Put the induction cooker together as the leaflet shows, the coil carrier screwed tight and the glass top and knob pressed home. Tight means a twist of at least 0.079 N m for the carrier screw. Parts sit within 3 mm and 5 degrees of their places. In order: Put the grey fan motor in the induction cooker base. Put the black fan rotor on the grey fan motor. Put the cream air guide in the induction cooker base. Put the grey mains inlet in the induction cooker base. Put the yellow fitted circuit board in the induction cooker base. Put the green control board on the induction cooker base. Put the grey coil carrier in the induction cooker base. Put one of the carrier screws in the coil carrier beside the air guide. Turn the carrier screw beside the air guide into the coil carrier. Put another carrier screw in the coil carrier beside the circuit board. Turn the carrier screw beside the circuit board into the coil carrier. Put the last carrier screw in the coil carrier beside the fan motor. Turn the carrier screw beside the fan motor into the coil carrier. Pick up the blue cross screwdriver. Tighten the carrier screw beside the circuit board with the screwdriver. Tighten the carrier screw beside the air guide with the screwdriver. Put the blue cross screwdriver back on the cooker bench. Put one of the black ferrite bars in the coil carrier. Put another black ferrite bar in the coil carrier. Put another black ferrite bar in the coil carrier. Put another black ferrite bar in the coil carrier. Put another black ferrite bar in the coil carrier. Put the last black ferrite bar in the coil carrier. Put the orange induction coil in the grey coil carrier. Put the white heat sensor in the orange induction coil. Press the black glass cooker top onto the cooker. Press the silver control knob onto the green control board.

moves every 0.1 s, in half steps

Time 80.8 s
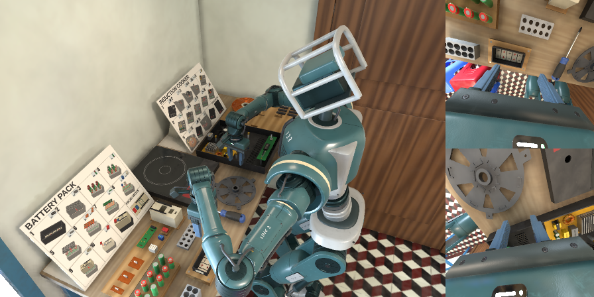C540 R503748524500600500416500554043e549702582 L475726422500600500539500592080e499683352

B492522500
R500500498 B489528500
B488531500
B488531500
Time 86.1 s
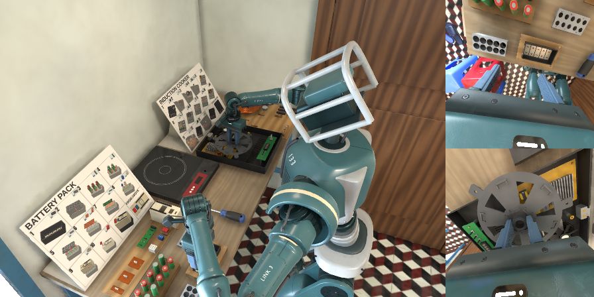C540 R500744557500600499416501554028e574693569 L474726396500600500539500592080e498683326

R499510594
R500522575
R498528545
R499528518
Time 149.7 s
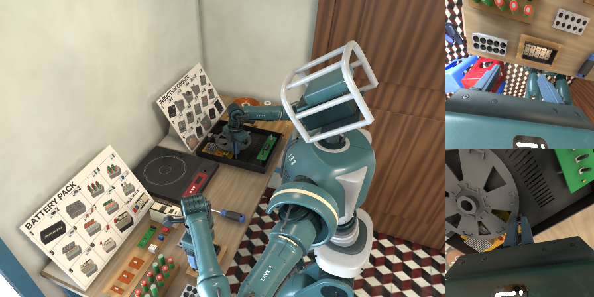C540 R503754548500600499562499421009e575714562 L474726396500600500539500592080e498683326

R500500500500516500500
R502502500500458500500
R502500500500412500500
R500500500500392500500
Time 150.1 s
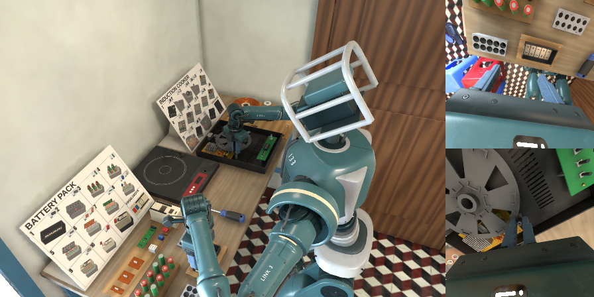C540 R503754548500600500578499438013e575712563 L474726396500600500539500592080e498683326

R500500500498388500500
R500500500498390500500
R500500500500390500500
R500500500500388500500
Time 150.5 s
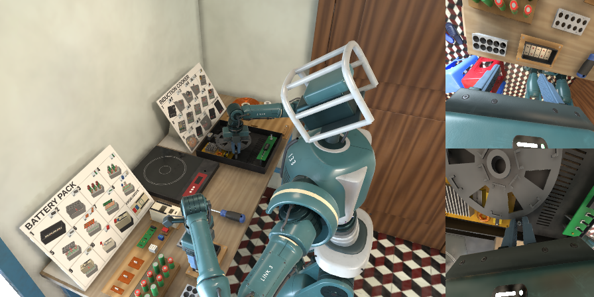C540 R503754548501600499599499517013e575709564 L474726396500600500539500592080e498683326

R500500500500390500500
R500500500498390500500
R500500500498390500500
R500500500500390502500
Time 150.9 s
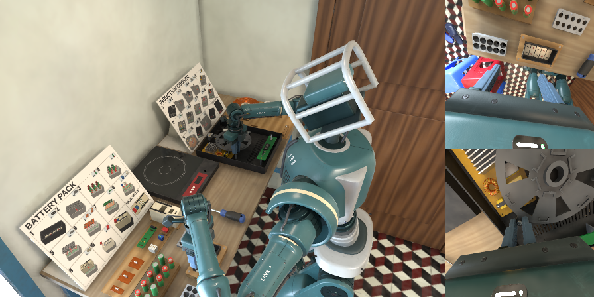C540 R503754548501600499553500585013e575706566 L474726396500600500539500592080e498683326

R500500500500390502500
R500500500498390500500
R500498500498390500500
R500500500500388500500
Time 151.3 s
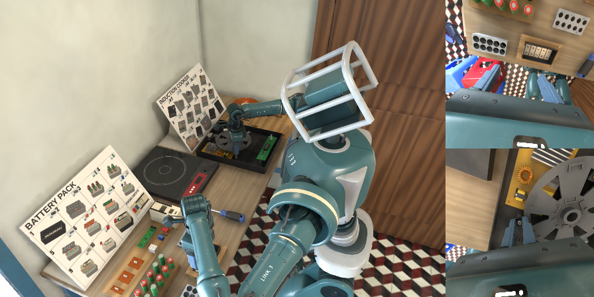C540 R503754548501600499473501596013e576704567 L474726396500600500539500592080e498683326

R500500500500390500500
R500500500500390500500
R500500500498390502500
R500500500498390500500
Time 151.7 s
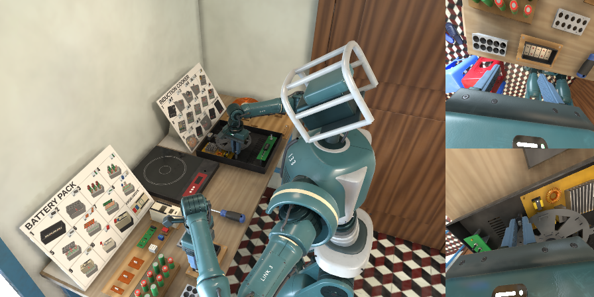C540 R503754548500600499411501545013e576702567 L474726396500600500539500592080e498683326

R500500500500390500500
R500500500500390500500
R500500500500390500500
R500500500500390500500
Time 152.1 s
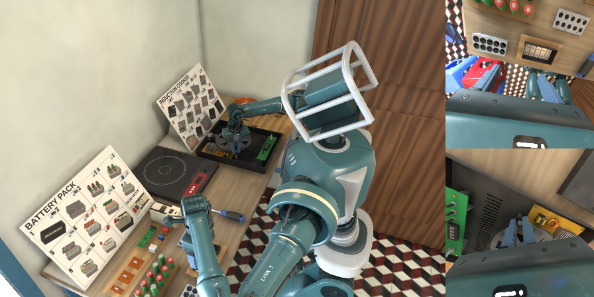C540 R503754548501600499407500464013e575700568 L474726396500600500539500592080e498683326

R500500500498388500500
R500500502498388500500
R500500502500390502500
R500500500500390502500
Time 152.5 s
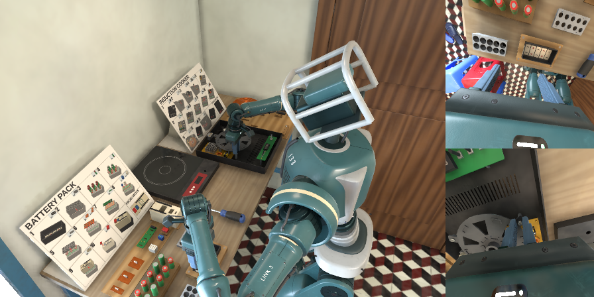C540 R503754548500600499465499406013e576698568 L474726396500600500539500592080e498683326

R500500500500398500487
R500500500500436500500
R500498500500476500500
hold
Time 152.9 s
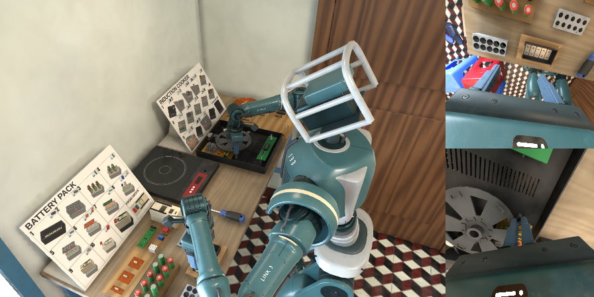C540 R503754548500600499514499401008e576697568 L474726396500600500539500592080e498683326

hold
hold
hold
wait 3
R500498500500548500500
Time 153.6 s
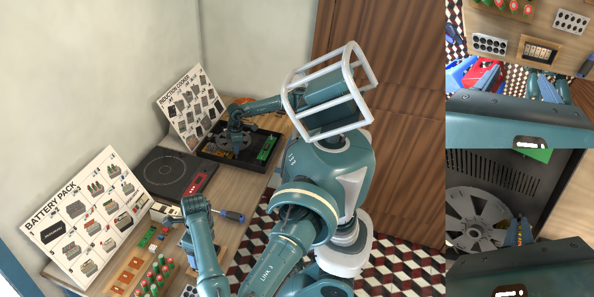C540 R503754548500600499510499400008e576697568 L474726396500600500539500592080e498683326

R500498500502594500500
R500496500502608498500
R500496500500610500500
R500496500500610500500
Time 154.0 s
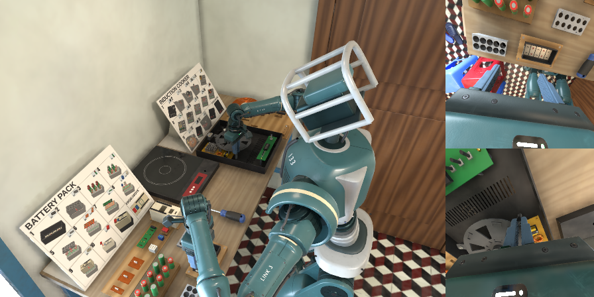C540 R503754548501600499434500425008e575699568 L474726396500600500539500592080e498683326

R500496500500610500500
R500496500500610500500
R500498500500612500500
R500498500502612500500
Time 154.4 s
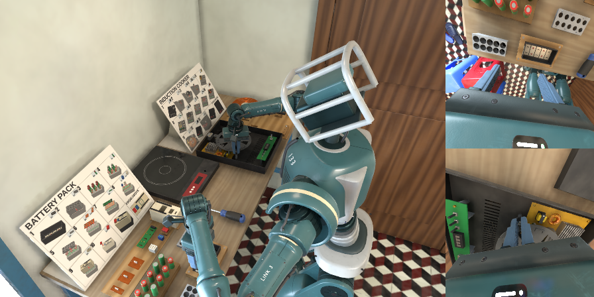C540 R503754548500600499400500499008e576701568 L474726396500600500539500592080e498683326

R500496500500610498500
R500496500500610498500
R502498500502612500500
R502498500500612500500
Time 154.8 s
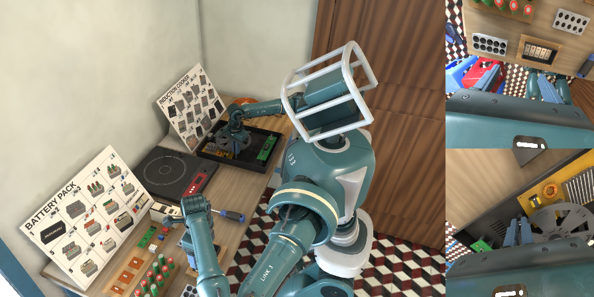C540 R503754548500600500432500574008e576703567 L474726396500600500539500592080e498683326

R500496500500612500500
R500496500500610498500
R500496500500610500500
R502498500500612500500
